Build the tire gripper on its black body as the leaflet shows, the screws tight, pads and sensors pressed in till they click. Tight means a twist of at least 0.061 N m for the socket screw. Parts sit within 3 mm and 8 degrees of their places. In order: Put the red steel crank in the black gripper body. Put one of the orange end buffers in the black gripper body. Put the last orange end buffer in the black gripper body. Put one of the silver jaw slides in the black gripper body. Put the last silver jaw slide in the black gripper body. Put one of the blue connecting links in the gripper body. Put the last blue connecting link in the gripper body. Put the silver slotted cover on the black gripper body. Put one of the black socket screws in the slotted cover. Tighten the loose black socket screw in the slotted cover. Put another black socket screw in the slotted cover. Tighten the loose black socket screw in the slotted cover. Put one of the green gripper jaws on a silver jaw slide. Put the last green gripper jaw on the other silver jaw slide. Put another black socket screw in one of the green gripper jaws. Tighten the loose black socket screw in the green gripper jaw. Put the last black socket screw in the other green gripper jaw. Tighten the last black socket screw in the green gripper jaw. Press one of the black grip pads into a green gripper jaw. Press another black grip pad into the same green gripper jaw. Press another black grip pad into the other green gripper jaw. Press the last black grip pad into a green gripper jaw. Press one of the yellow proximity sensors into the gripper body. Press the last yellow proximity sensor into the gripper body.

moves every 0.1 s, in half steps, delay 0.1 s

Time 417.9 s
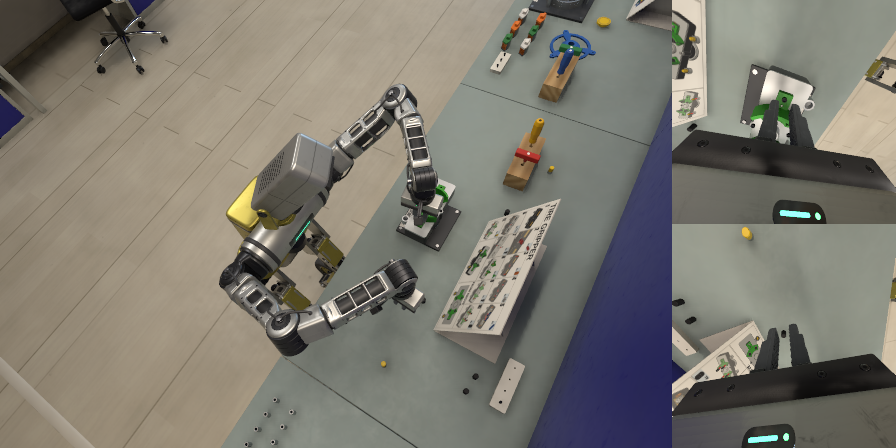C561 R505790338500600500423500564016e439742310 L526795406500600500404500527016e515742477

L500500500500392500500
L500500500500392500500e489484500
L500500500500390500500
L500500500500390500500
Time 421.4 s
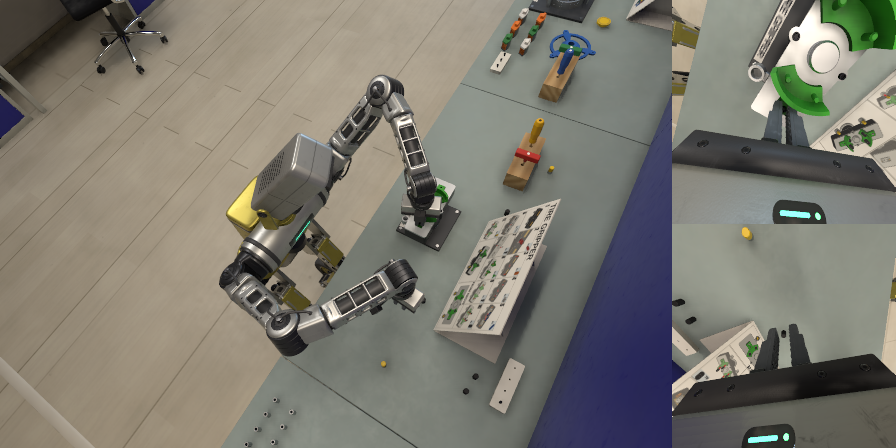C561 R505790338500600500423500564016e439742310 L525802406500600500598500479007e506727472

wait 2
L500500500500546500500
L500500500500590500500e521528511
L500500500501606501500
L500500500500608500500
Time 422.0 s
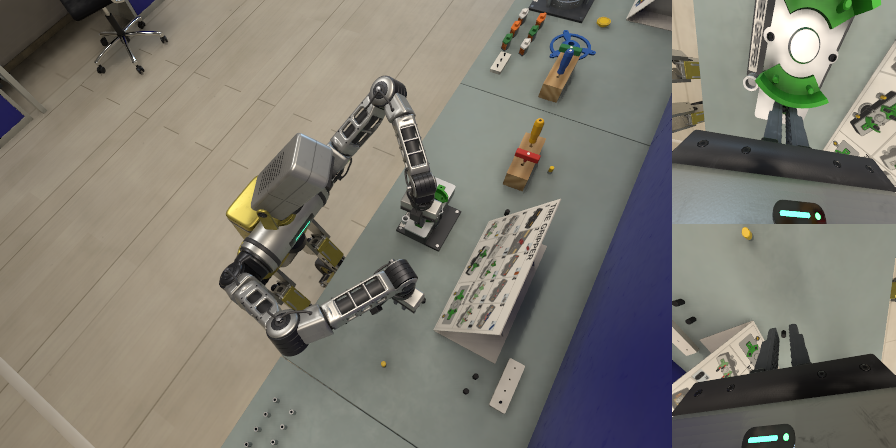C561 R505790338500600500423500564016e439742310 L525802406500600500575500433007e509731474

L500500500500608500500e518528511
L500500500500608500500
L500500500500608500500
L500500500500610500500e514524506
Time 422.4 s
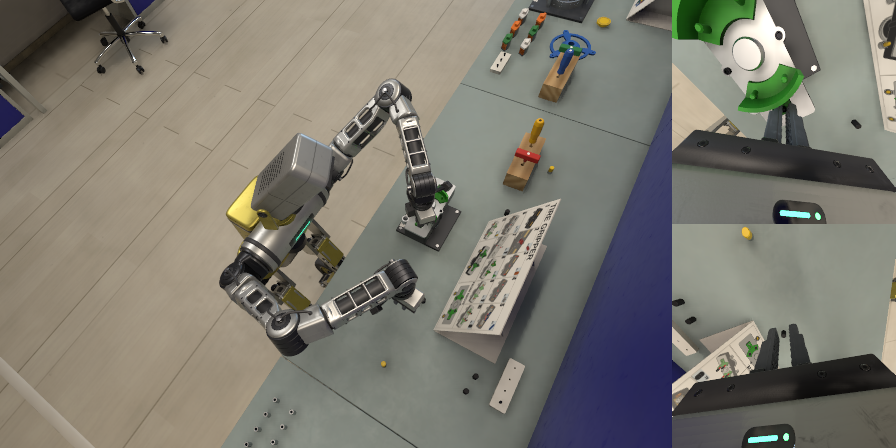C561 R505790338500600500423500564016e438742310 L525802406500600500504500400007e512736476

L500500500500610500500
L500500500500608500500
L500500500500608500500
L500500500500608500500e513522502
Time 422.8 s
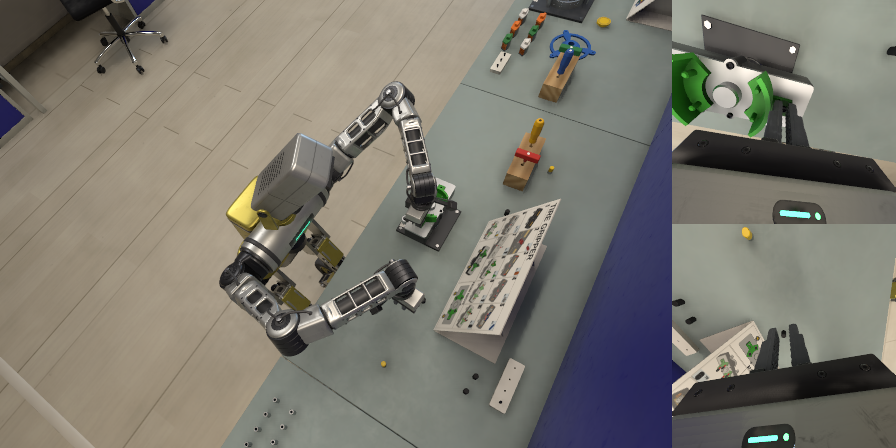C561 R505790338500600500423500564016e439742310 L525802406500600500431500428007e515740476

L500498500500608500500
L500498500500608500500
L500500500500610500500
L500500500500610500500e508518503
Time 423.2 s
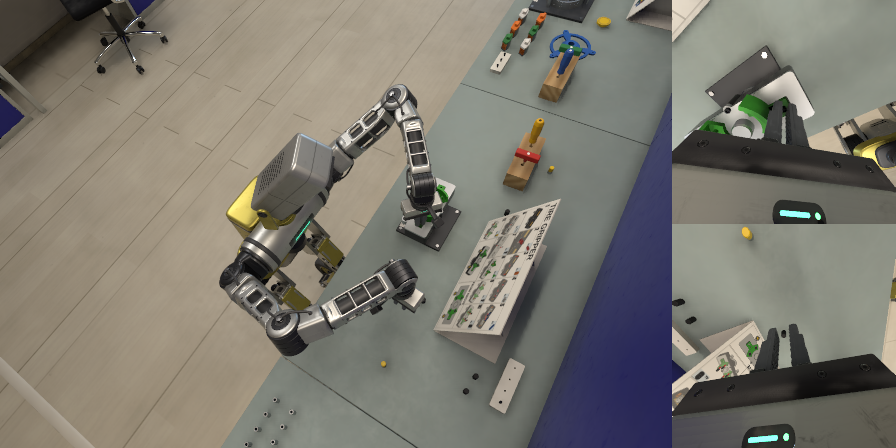C561 R505790338500600500423500564016e439742310 L525802406500600500400500500007e517744477

L500498500500608500500
L500498500500608500500
L500498500500610500500e507516502
L500500500500602500500
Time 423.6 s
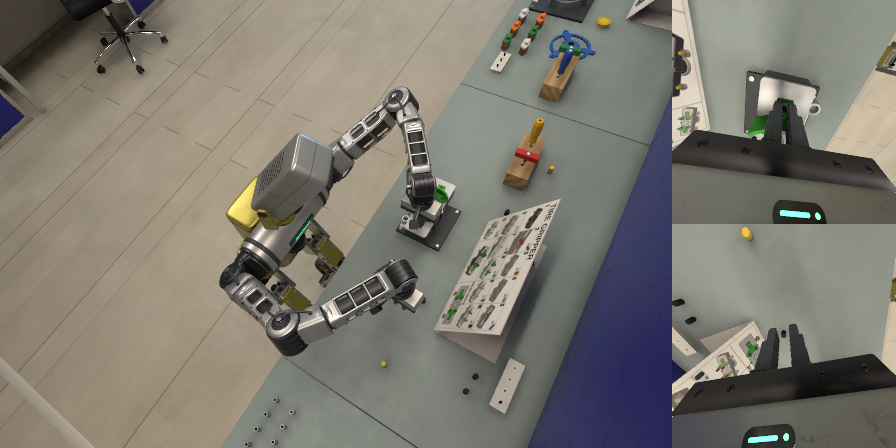C561 R505790338500600500423500564016e439742310 L525802406500600500431500572007e518747477

L500500500500564500500
L500500500500524500500
hold
hold
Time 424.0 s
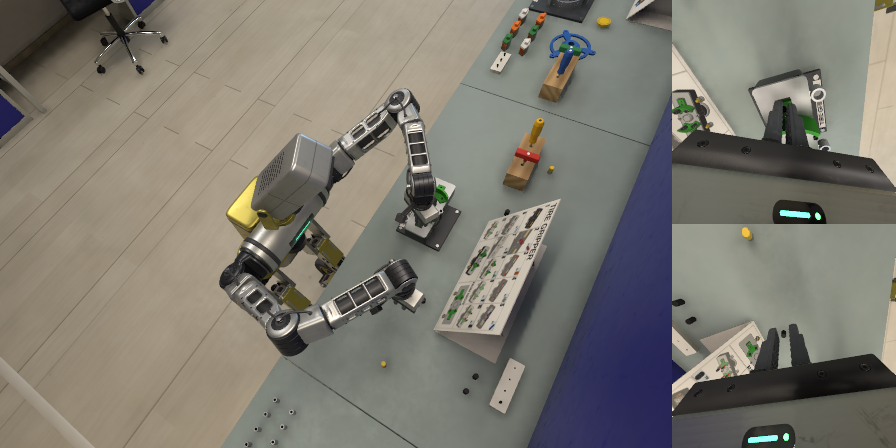C561 R505790338500600500423500564016e439742310 L525802406500600500454500589007e519748477

L500500500500500500515
L500500500500500500509
hold
hold
L500496500
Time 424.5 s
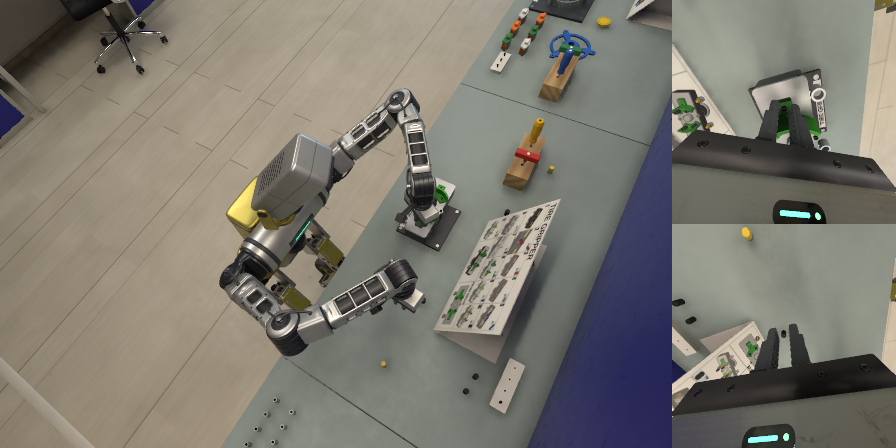C561 R505790338500600500423500564016e439742310 L525802406500600500454500589016e519748477

L500472500
L500452500500492500500
L500464500500454500500
L500488500500414500500e496488498
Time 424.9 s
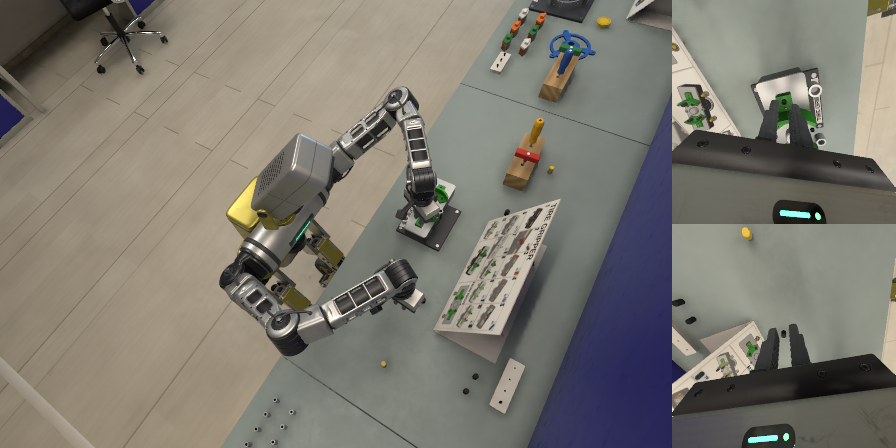C561 R505790338500600500423500564016e439742310 L525795406500600500442500581016e517745477

L500500500500394500500e496490498
L500500500500390500500
L500500500500388500500
L500500500500388500500e492486500
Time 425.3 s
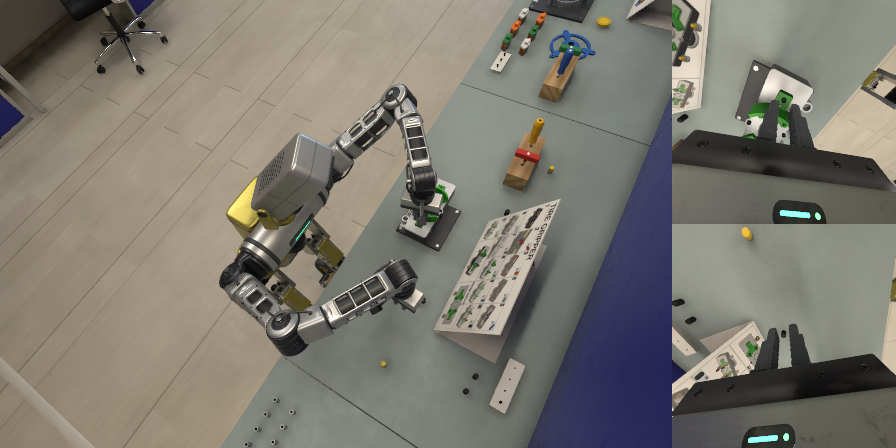C561 R505790338500600500423500564016e439742310 L525795406500600500401500515016e515742477

L500500500500390500500
L501500499500390500500
L500498500500388500500e490482498
L500500500500388500500
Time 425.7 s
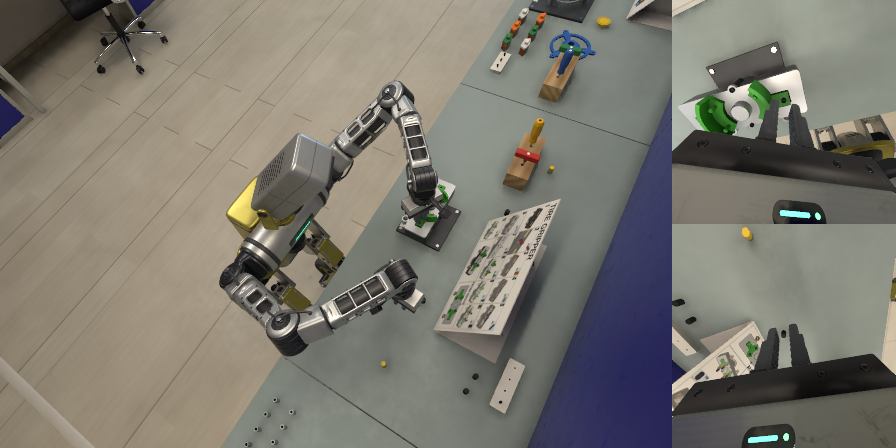C561 R505790338500600500423500564016e439742310 L526795406500600500422500438016e513739477

L500500500500390500500
L500500500501390499500e486480497
L500500500501388499500
L500500500500388500500
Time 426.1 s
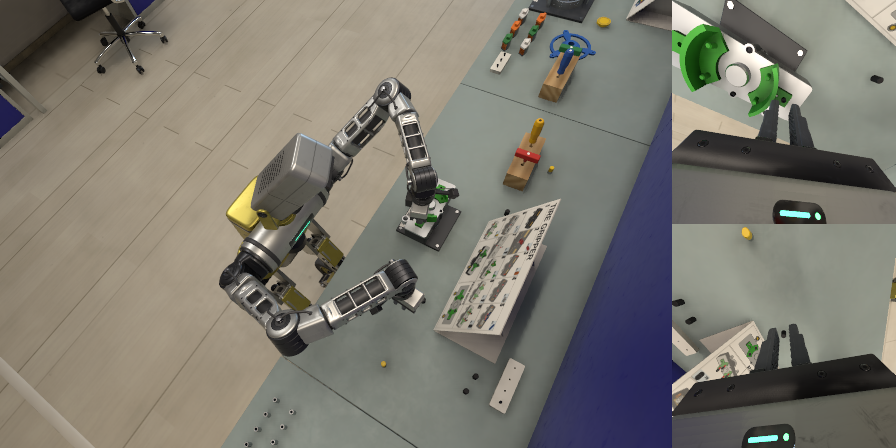C561 R505790338500600500423500564016e438742310 L526795406500600500492500400016e510734476

L500498500500390500500e485476495
L500500500500398500500
L500500500500434500500
L500504500
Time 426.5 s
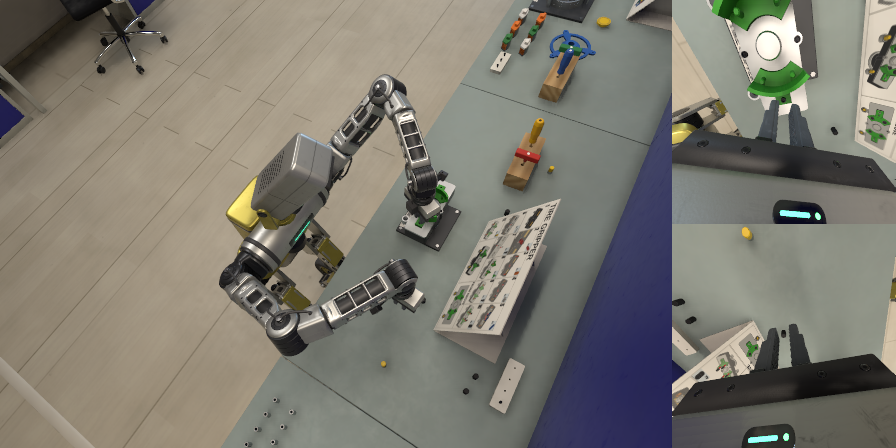C561 R505790338500600500423500564016e439742310 L525795406500600500558500419016e507729474

L500524500
L500544500500500500500
L500536500
L500516500
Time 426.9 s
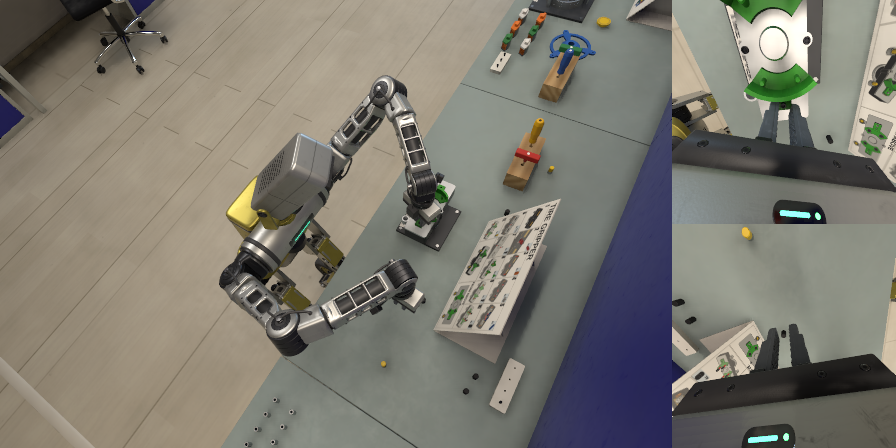C561 R505790338500600500423500564016e439742310 L526802406500600500558500419016e509730474

L500504500
hold
hold
L500500500500500500484
hold
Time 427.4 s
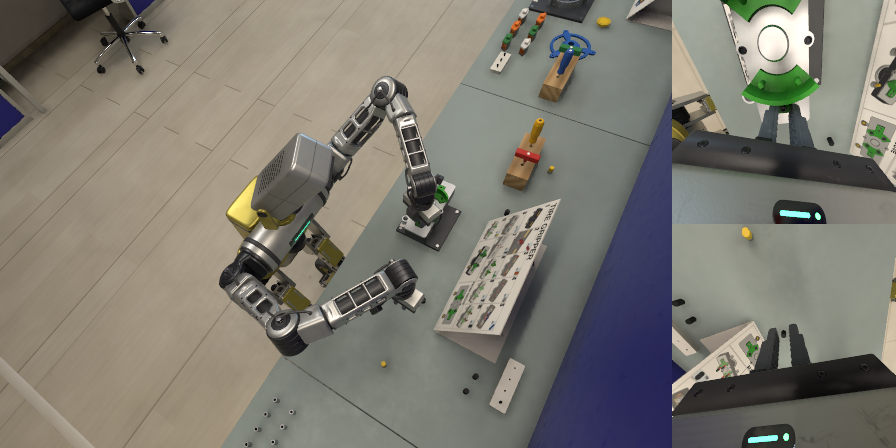C561 R505790338500600500423500564016e439742310 L526802406500600500558500419016e509730474

hold
hold
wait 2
L500500500500548500500e510518507
L500500500500598500500
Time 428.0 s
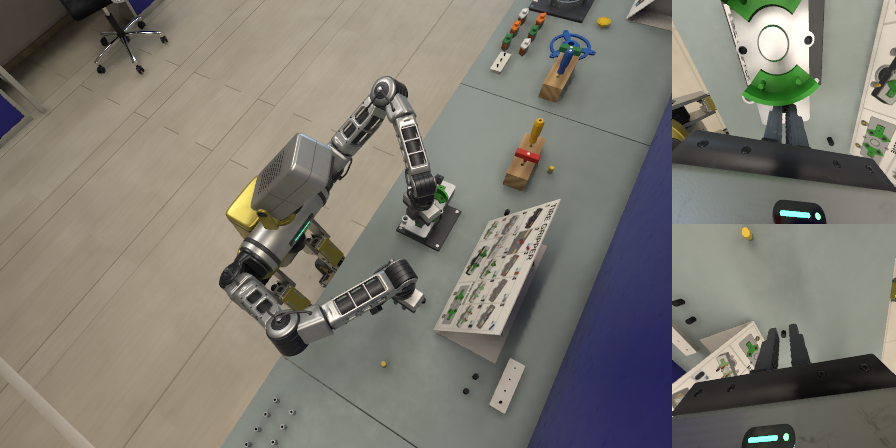C561 R505790338500600500423500564016e439742310 L525802406500600500547500412007e509732474

L501500501500618500500
L501500499500618500500
L501500499500618500500e518528508
L500500500500618500500
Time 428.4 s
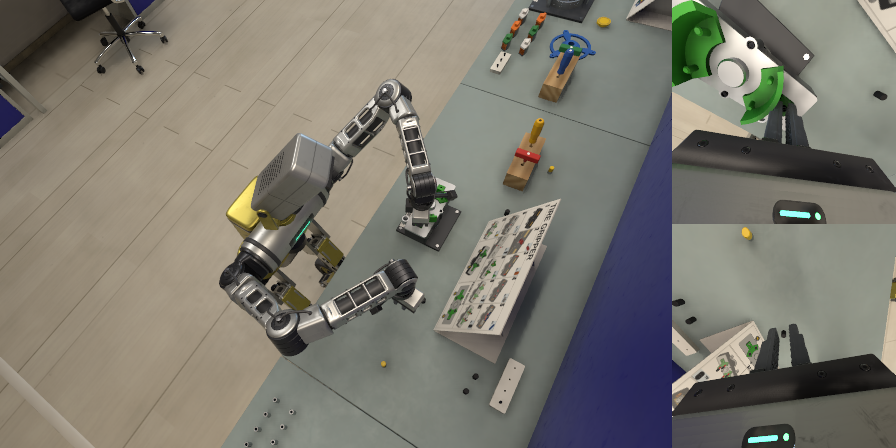C561 R505790338500600500423500564016e439742310 L525802406500600501464500407006e513737476

L500500500499620501500
L500500500499620501500
L500500500500620500500e513522505
L500500500500620500500
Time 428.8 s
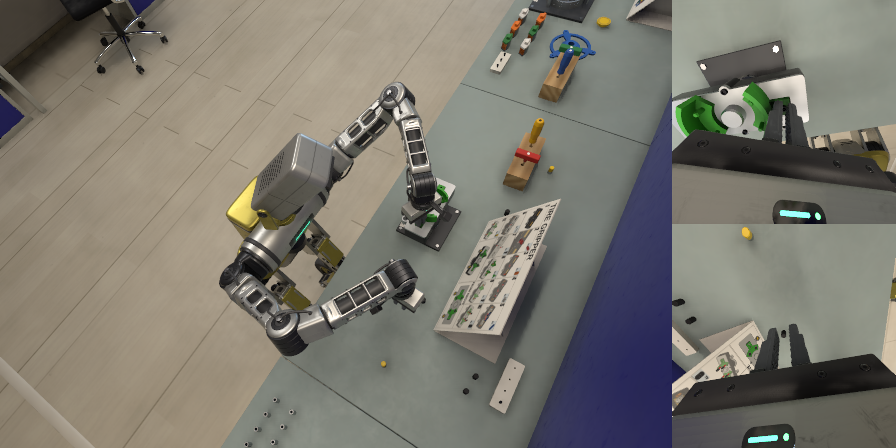C561 R505790338500600500423500564016e439742310 L525802406500600500405500468007e515742477

L500502500500620500500
L500502500499610501500e508518503
L500502500499570501500
L500502500500526500500
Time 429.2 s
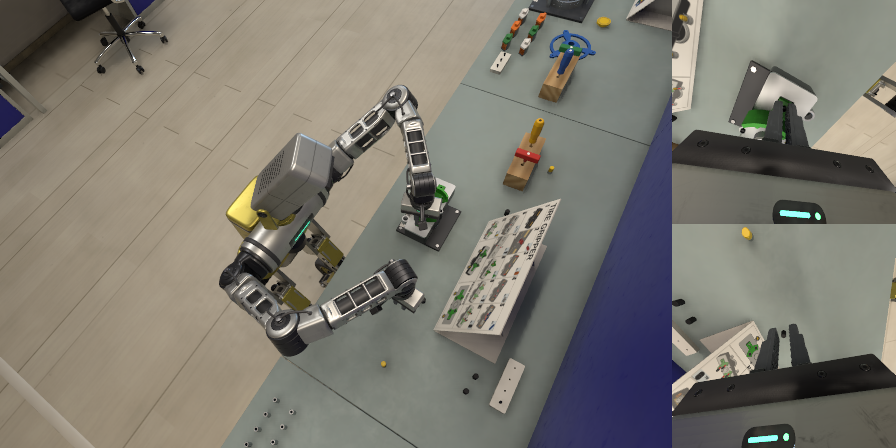C561 R505790338500600500423500564016e439742310 L525802406500600500409500541006e517745477

hold
hold
L500502500500500500514
L500502500500500500510
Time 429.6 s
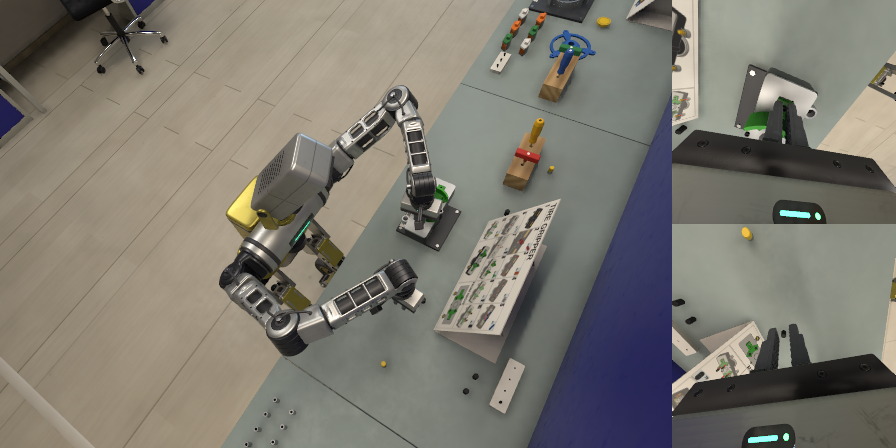C561 R505790338500600500423500564016e439742310 L525802406500600500409500541011e517745477

hold
hold
L500484500
L500454500
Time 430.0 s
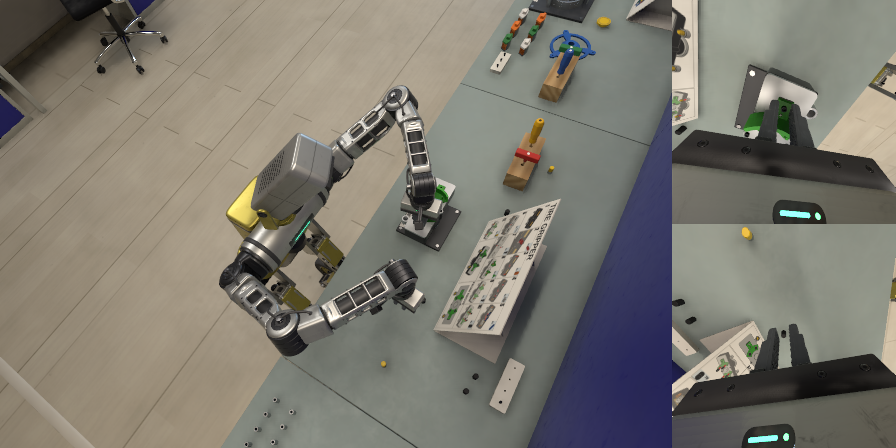C561 R505790338500600500423500564016e439742310 L525801406500600500409500541016e517745477

L501448499
L500472500
hold
hold
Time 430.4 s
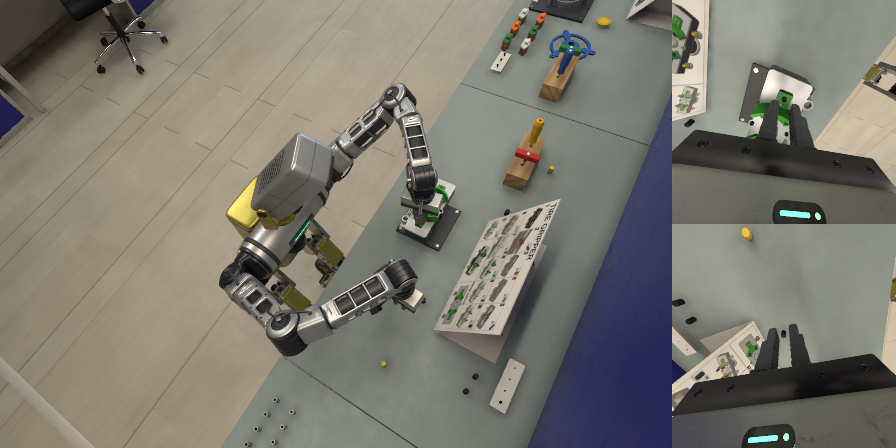C561 R505790338500600500423500564016e439742310 L526795406500600500409500541016e516742477

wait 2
L500504500
L500506500500492500500
L500506500500452500500e499500499
L500502500500408500500
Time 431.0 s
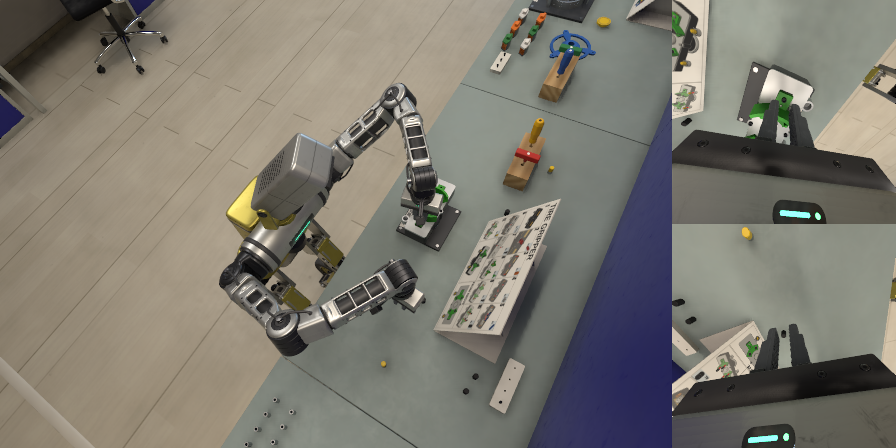C561 R505790338500600500423500564016e439742310 L526795406500600500404500528016e515742477

L501500501500386500500
L500498500500382500500e490480498
L500500500500382500500
L500500500501382499500e489480497
